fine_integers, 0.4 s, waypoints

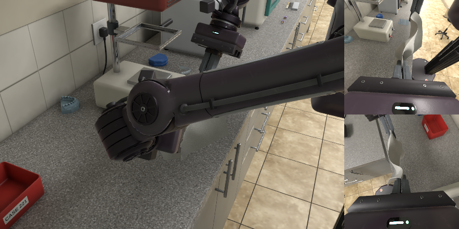R 370 202 272, 11 53 -84, 98 -22 -1, 2. L 382 375 233, 9 -80 -59, -99 -11 -1, 3. Camera 144 852 647, 35 -74 -57, -90 -43 2
37045,20192,27189,-21174,-16931,-6207,202,38213,37517,23291,17641,-15862,8999,291

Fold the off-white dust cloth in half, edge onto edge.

35846,21053,25902,-20836,-16868,-6544,0,35898,39224,25849,18441,-16909,7679,2
